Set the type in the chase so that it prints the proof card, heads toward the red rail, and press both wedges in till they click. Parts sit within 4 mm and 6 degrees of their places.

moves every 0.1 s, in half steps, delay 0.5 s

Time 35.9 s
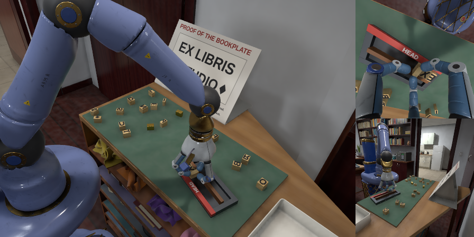C538 R517649374500600497445503584024t500482630i521510632m482507631e454534370

R498504501
R497502499
hold
hold
R500500500
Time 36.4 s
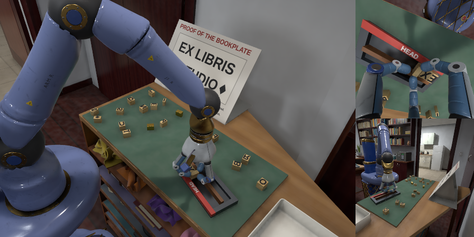C538 R518651375500600497445503584024t500482630i521510632m482507631e456535371

hold
Rm507499497
R500500500t500498501i495499498m504501498
R500502500t500495502i499502499m499504500
R500500500t500492502i502503500m496506501
R500496500t500495502i501503501m497505501
R500484500t500494501i504503501m494506501
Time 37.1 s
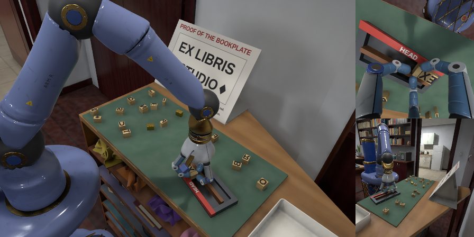C538 R517651375500600497445503584024t500482630i521510632m482507631e456535371

R500474500m496503501
R499466507
R493464518500502500500
R485474541500504500500
R477488567500506500500
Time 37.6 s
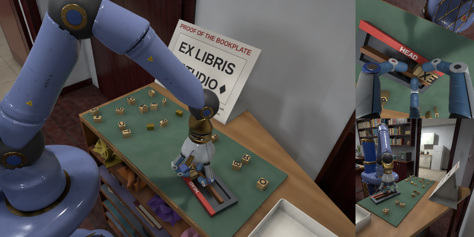C538 R517651375500600497445502584033t500475632i522512632m479512632e456535371

R472496595500508500500
R465498614503508501500
R460498622503510501500
R458498623503510501500
R460500622502510499500
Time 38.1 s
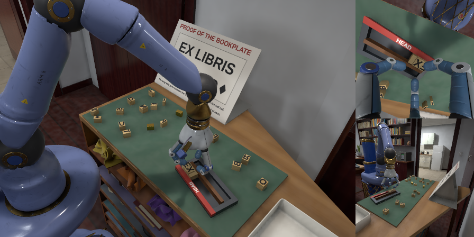C538 R515643381501600497447503585040t500472632i524514633m476514633e451533371

R462502622502510499500
R463502619503510501500
R461500620503508501500e490520557
R458500623502508499500
R456502624502510499500
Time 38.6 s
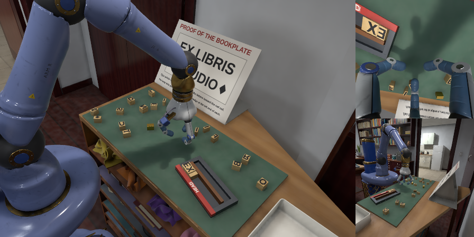C538 R505643412500600498454502589040t500472632i524514633m476514633e446533381

R460502622502510499500
R460502622504510500500
R459502621504510500500
R461502620502510499500
R465508609502508499500
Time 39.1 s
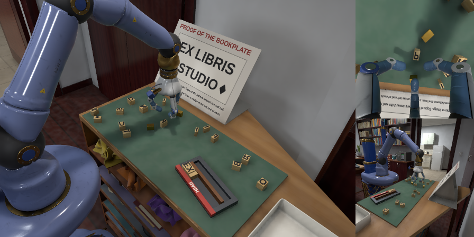C538 R495643444500600498462502593040t500472632i524514633m476514633e444538396

R471516593504506498500
R480518570504506498500
R487516545
R493510523
hold
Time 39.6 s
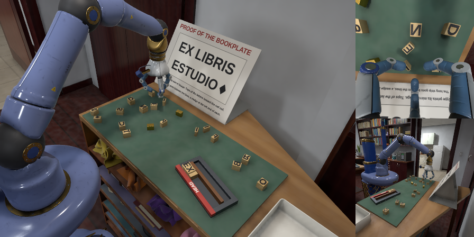C538 R484644477500600499471501596040t500472632i524514633m476514633e442549412

hold
R502500499
R502502499
R500512500500502500500
R501522502
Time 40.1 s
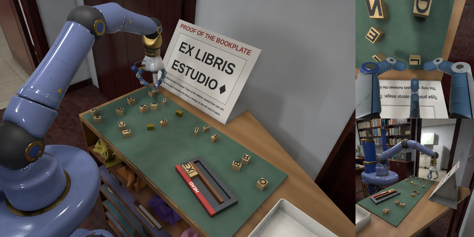C538 R480648490501600500475501597040t500472632i524514633m476514633e442560422

R501524502
R500518500t500504500i498499500m502498500
R500510500t500507500i496497500m504497500
R502504499t500506500m504497500
R502502499i496498500m505498500
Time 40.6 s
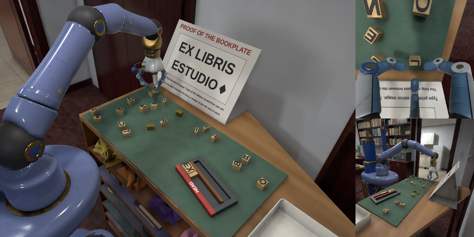C538 R480649490501600500475500597040t500472632i524514633m476514633e442560423

Rt500502500i495498500m505498500
Rt500498500i499500500m501500500
Rt500500499i497498498m502499498
Rt500502497i495496496m504497496
R500498500t500506497i492495495m507496495
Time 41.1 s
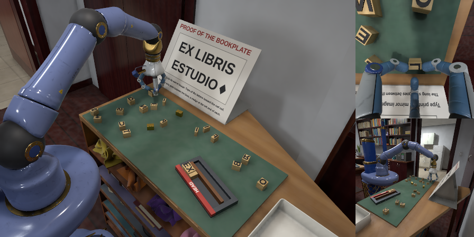C538 R480653490501600500475500597031t500478632i521512633m479512633e442562424

R500494500i493495496m506496497
R499488498
R498478496i496492497
R503466492500504500500m500500501
R509458481500508500500
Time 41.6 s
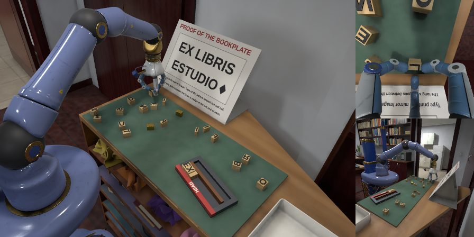C538 R480653490501600500475500597026t500477632i518512632m484509630e442562424

R518454455500518500500
R523454427500530500500
R530472399499542503500
R539490380498548501500e493444444
R544500371498552501500e491450445
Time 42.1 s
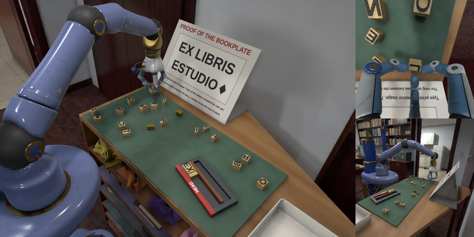C538 R481647489501600500477500597021t500478633i516513632m489506629e442559422

R542500370498552501500i497491496
R540500373498552501500
R539500374498552501500
R540500373498554501500
R542502372498554501500
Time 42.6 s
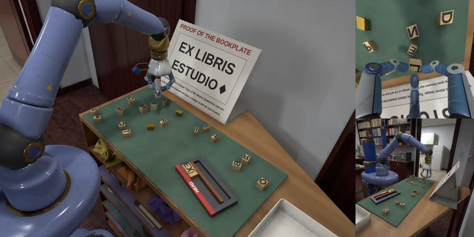C538 R489640465501600500511499599022t500478633i517513632m488507629e440545409

R545504373498552501500
R544504371498552501500
R541500375497552499500
R537496375497552499500
R538498372498552501500
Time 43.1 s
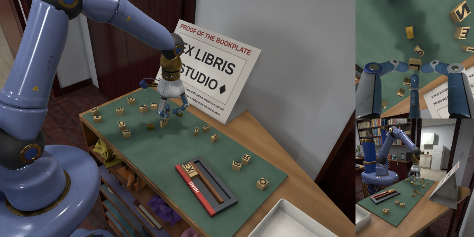C538 R499640431501600500557499582022t500477633i518512632m488507629e440535395

R541500375498552501500
R537506385498548501500e529510487
R530512399498540501500
R522516425497530499500
R516516452499520498500
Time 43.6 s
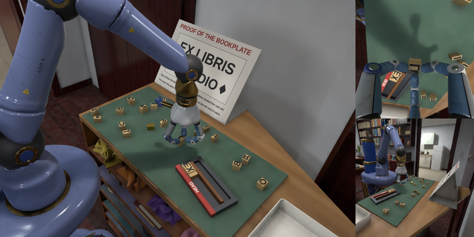C538 R510641397500600500589500546022t500477633i518512632m488507629e443532385

R507510477
R503504492
hold
hold
hold
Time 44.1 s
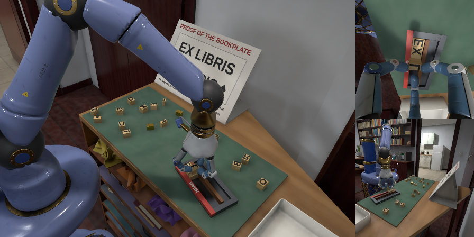C538 R518643371499600499599501511022t500477633i518512632m488507629e451535380

hold
R500506500497500497500
R501514502493498494500
R503516501i496491496
R503512501
R504508505
R506504508
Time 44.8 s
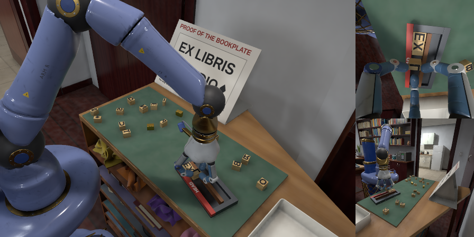C538 R518644369500600499600500509022t500477633i518512632m488507629e452535379

R504506505
R501510502
R498512501
R496512502
R496508502
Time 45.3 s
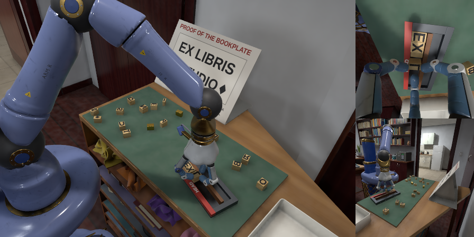C538 R519648369502600496599498510022t500477633i518512633m488507629e453536381

R496504502
hold
hold
hold
R500500500t500503498i498496498
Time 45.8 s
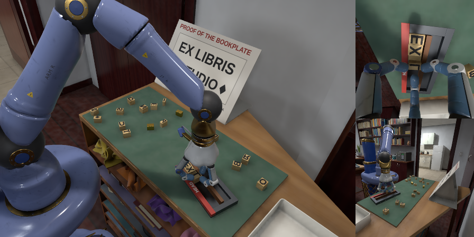C538 R519650370502600496599498510022t500477633i519512633m488507629e454537382

R500502500t500501500i499500500
R500500500t500499500i501500500m499501500
R500494500i501500500m499500500
R500484500t500498500i502500500m499501500
R498476501t500496500i505502500m492504502
R498468505500498500500t500495500i505502500m490506503
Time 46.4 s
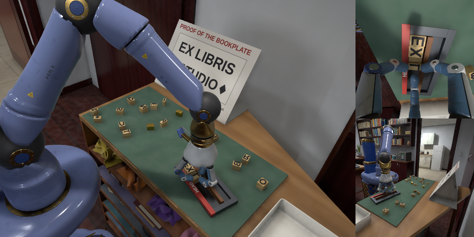C538 R519651370502600496599498510022t500477633i518512633m488507629e454537382

R500464515500494500500m490506503
R505476537500486500500
R509492561500476500500
R511500585501468502500
R511502600501462502500t500501500
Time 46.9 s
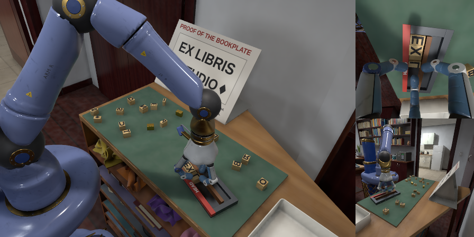C538 R519648370502600496599498510027t500475633i520512633m486508629e453536382

R512502606501460502500
R509502610503458503500
R510502607503458503500
R511504604503460501500
R509510596503464501500
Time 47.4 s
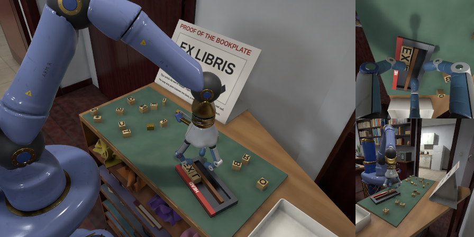C538 R520643383503600497596498527039t500471633i524514633m477513632e451536384

R507514582503468501500
R506516559503476501500
R504516540502486499500
R502510519502494499500
hold
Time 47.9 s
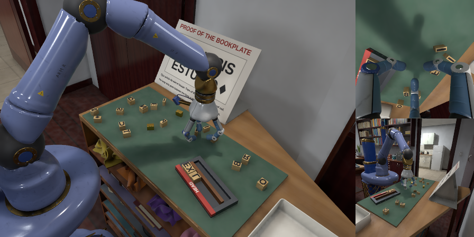C538 R523644411501600498580500560039t500472633i524514633m476514632e454542393

hold
R502500499500500500500
hold
R499506498500502500500
R499518498500508500500e500508511
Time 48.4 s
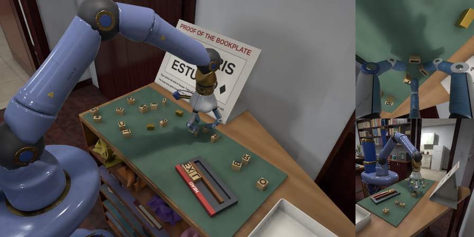C538 R525648426501600499567500574039t500472633i524514633m476514632e457548399

R501524497500510500500
R502522499500506500500
R499514498t500505500i495497500m504498500
R498508501
Rt500505500m504498500
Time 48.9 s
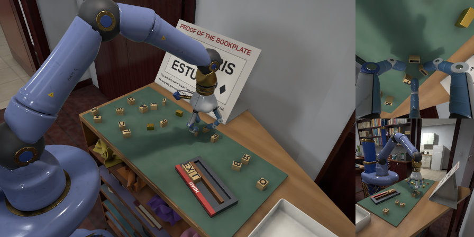C538 R525648426501600500567500574039t500472633i524514633m476514632e458548399

Rt500503500i496497500m504498500
Rt500498500i499499500m502499500
Rt500500499i497498498m502499499
Rt500503497i494496496m504498497
R500498500t500505497i493496495m505497496
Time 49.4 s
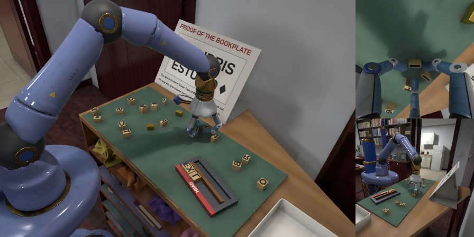C538 R525653426500600500571500571032t500476633i521512633m479512632e459550400

Ri494495496
R498492501t500506497i494493496m504497498
R497484499m503498500
R498472495500502500500
R500460489500504500500i496492496
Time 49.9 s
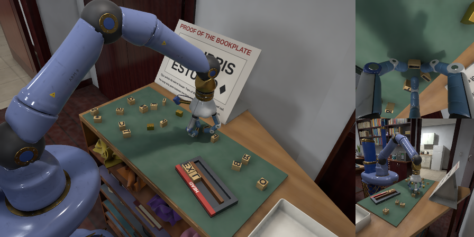C538 R525653426500600500571500571027t500476632i518511632m483510631e459550400

R499454472500510500500
R496456447500518500500
R494468422500526500500t500506497i496491497
R494484402498532501500
R495494389499538503500
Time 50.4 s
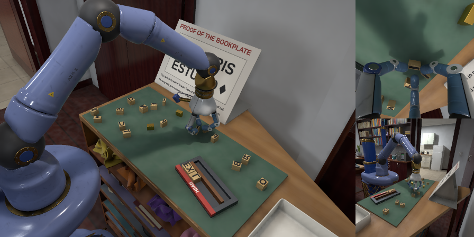C538 R525650425501600500571500570021t500477632i515513632m488507629e457548400

R495496384501538502500i497491496m499501500
R493498383500538500500t500505497i498491496
R491500380498538501500i498492497m498501501
R492504388498536501500t500505498
R492510403498532501500t500505497i496492496
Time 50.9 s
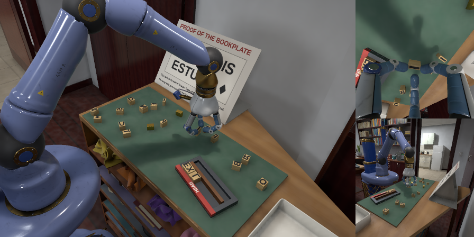C538 R523641409501600500583499556021t500477633i515512633m489506629e453540392

R493516424498526501500t500506497
R497518449498518501500m501500500
R498514470498510501500
R499506487
hold
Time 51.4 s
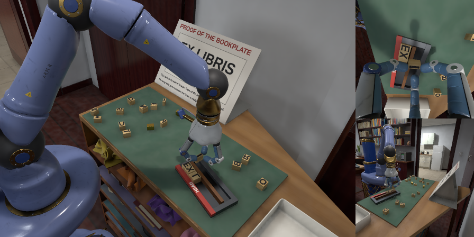C538 R521641378500600500597500524023t500477633i517512633m487507629e452535381

hold
hold
hold
R501508502500498496500
R503516501499496492500
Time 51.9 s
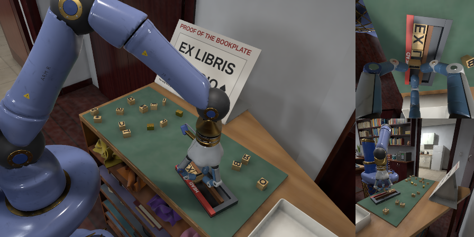C538 R520644366500600499600500509023t500477633i517511633m488507630e454536378

R503516501
R501512502
R502508504
R505506507e502506510
R502506505e502506510
R501510502499500498500
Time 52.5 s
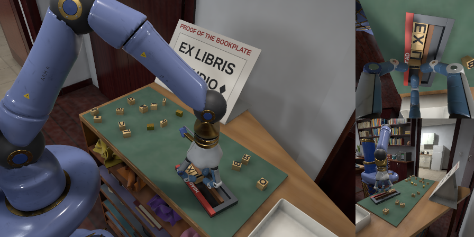C538 R521646366503600499599497511023t500477633i517511633m488507630e454536378

R498512501
R498512501
R498508501
R497504499
hold
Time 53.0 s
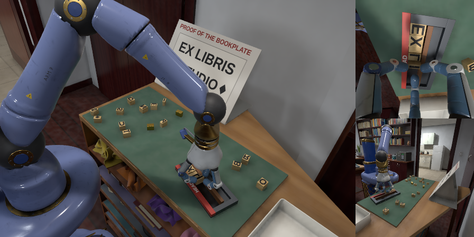C538 R521649367503600498599497511023t500477633i517511633m488507630e455537380

hold
hold
R500500500t500503499i498496498
R501500502t500499500i499500500
Ri501501500m499501500
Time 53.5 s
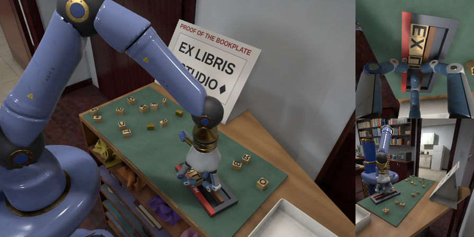C538 R521651367504600498599496511023t500477633i517511633m488507630e456538380

R500496500i501500500
R500484500t500498500i503501500m496502501
R501474502t500494500i507503500m490505502
R505466507501506502500t500496499i506503499m490505502
R514464511501516502500t500498500m492504502
R535476520501536502500i502500500
R554492529501558502500i501500500
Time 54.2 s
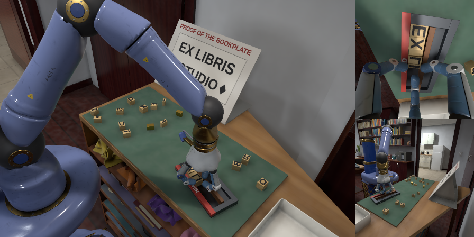C538 R521651367504600498599496511024t500476633i517512633m487508630e455538380

R572502540501580502500
R584502548501594502500
R582508547503590501500
R575516541503580501500
R555518531502560499500
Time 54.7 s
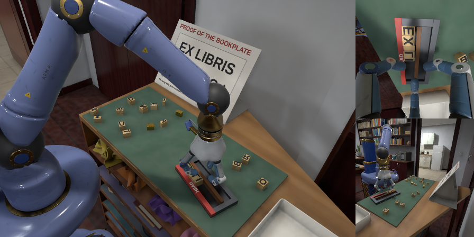C538 R524643370503600498600497498039t500471633i524514633m477513632e454537381

R535518520501538497500
R517510510503520497500
hold
hold
hold
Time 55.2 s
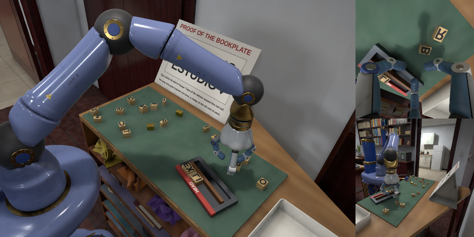C538 R544645381499600498570500429040t500472633i524514633m476514632e469554392

R500512500500492500500
R502524499500486500500
R500526500500490500500
R498520501t500504500i498498500m502499500
R499512503t500506500i496497500m504498500
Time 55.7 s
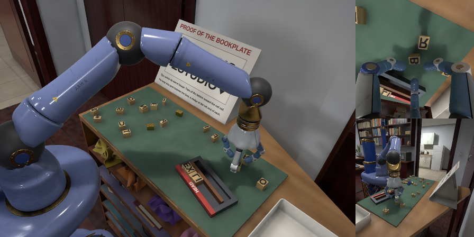C538 R549647384499600500556500417040t500472633i524514633m476514632e472559393

R500506500i496497500
Rt500504500i495498500m504498500
Rt500503500i495498500m504498500
R500500500t500500499i499499500
Ri498498498m502499499
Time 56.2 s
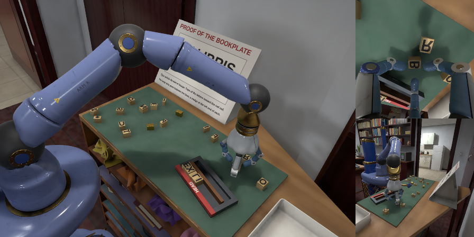C538 R549652384499600500561500421039t500472633i524514633m477513632e473561393

Rt500502497i495496496m503498497
R500498500t500504497i493495495m505497496
R498496501i494495496
R500488500t500506497i494493496m504498498
R499478498500498500500
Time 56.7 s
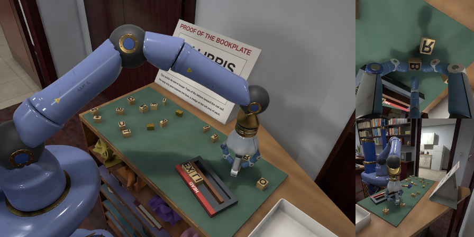C538 R549653384499600500561500421027t500478633i519512633m482510632e474561393

R493466494500494500500
R485458491500486500500t500507497m501499500e480474500
R468454477500468500500
R452456460500448500500i496491497
R429470444500426500500
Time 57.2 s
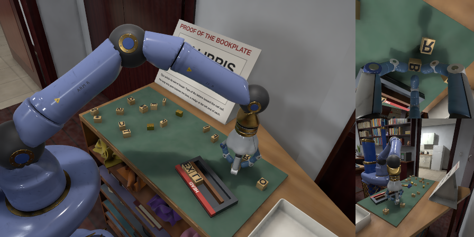C538 R549652384499600499561500421023t500477632i517512632m487507629e473561393

R416490434499414503500
R418506438499414503500
R433516446499426503500t500505497i496491495m499501501
R450518461498446501500
R466516473498464501500t500504498i496492496
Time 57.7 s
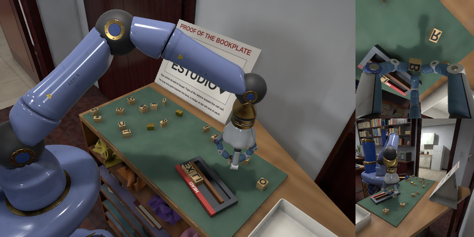C538 R542641379500600500578500437021t500478633i517513632m489506628e467551390

R482510488499482503500i496492496m499501501
R494504496
Rt500505497
hold
hold
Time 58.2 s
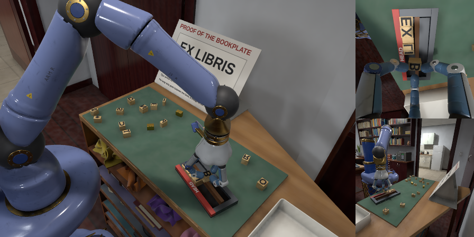C538 R524643364501600499600499501022t500477633i518512633m489507629e456537379

R502508499497504497500
R504514498494508496500
R502516499i495492495m500499499
R500514500
R502510504
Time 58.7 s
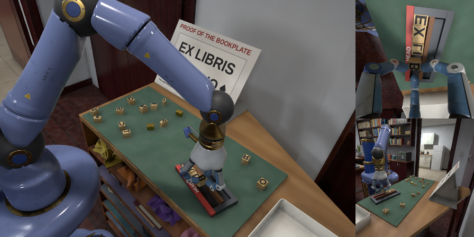C538 R522644363500600499600500509023t500477633i518511633m488508630e455537378

R503506507t500506497m501500500
R502506505i495491495
R499510503
R497512503
R497510503
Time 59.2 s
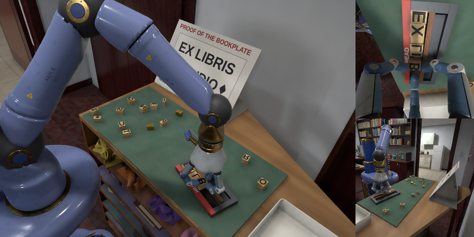C538 R522647363501600496600499505023t500477633i518511633m488507629e456538379

R496506502
R498504501
hold
R500500500i495492496
hold
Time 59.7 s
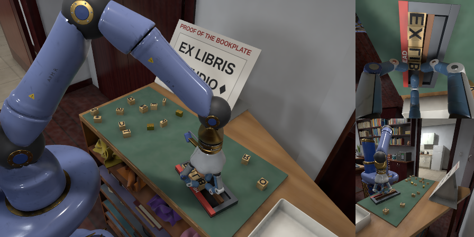C538 R522650364501600496600499505023t500477633i519511633m489507629e458539380

hold
R500500500t500503498i498496498
R500502500t500499500i499500500
R500500500i501500500m499501500
R500494500m499500500
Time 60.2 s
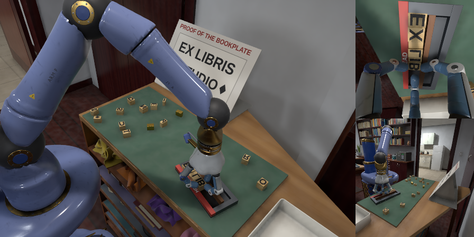C538 R522651364501600496600499505022t500477633i519511633m489507629e458539380

R500484500t500499500i502501500m499501500
R500476500t500496500i505503500m492504502
R505468502500498500500m489506503
R515466509500496500500
R533480525500490500500m494504502
R554494539500482500500t500500499m497502501
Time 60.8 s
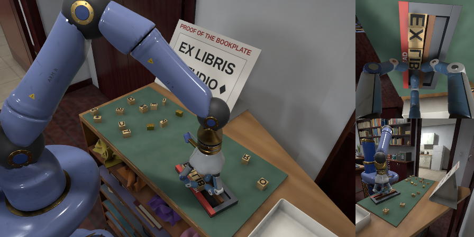C538 R522650364501600496600499505024t500476633i519511633m488507629e458539380

R576502554501476502500
R589502564503472501500e559558524
R594502570503470501500
R594502570502470499500
R585506563504474498500
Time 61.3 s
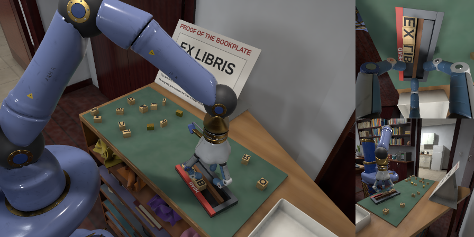C538 R527643368502600496599499511038t500472633i524514633m477513632e456538380

R572512554504476498500
R554516539502482499500
R537516525502488499500
R520510511
hold
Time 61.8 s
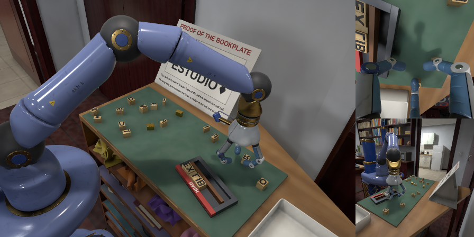C538 R551644385500600498594501535039t500472632i524514633m476514632e472554386

hold
hold
hold
R503514501500498500500
R503528501
